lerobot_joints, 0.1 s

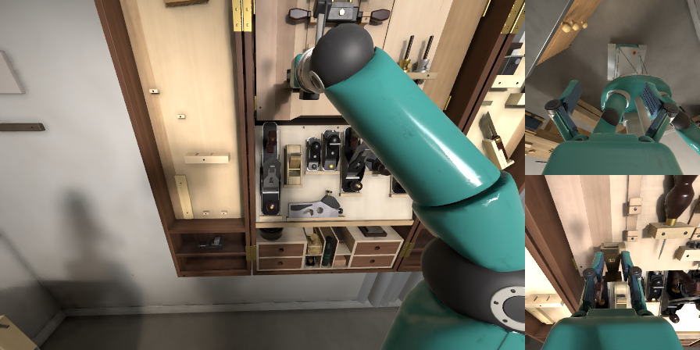R joints -22 -10 62 -86 61 -140, 395 -482 1579, 71 -71 1, -71 -71 0, 29. L joints -22 12 72 -19 104 18, 414 197 1230, 0 0 -100, 0 -100 0, 96. Torso joints 530. Camera 124 -67 1541, 63 -66 -42, -73 -69 0
{"right_j1.pos": -21.8, "right_j2.pos": -9.6, "right_j3.pos": 62.0, "right_j4.pos": -86.4, "right_j5.pos": 61.4, "right_j6.pos": -139.8, "right_grip.pos": 30, "left_j1.pos": -21.9, "left_j2.pos": 11.6, "left_j3.pos": 71.6, "left_j4.pos": -19.1, "left_j5.pos": 103.7, "left_j6.pos": 18.5, "left_grip.pos": 100, "t1.pos": 530.0}

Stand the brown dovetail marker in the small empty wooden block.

{"right_j1.pos": -21.6, "right_j2.pos": -6.1, "right_j3.pos": 54.8, "right_j4.pos": -84.9, "right_j5.pos": 60.8, "right_j6.pos": -143.8, "right_grip.pos": 24, "left_j1.pos": -21.8, "left_j2.pos": 11.7, "left_j3.pos": 71.6, "left_j4.pos": -19.1, "left_j5.pos": 103.7, "left_j6.pos": 18.4, "left_grip.pos": 100, "t1.pos": 530.0}
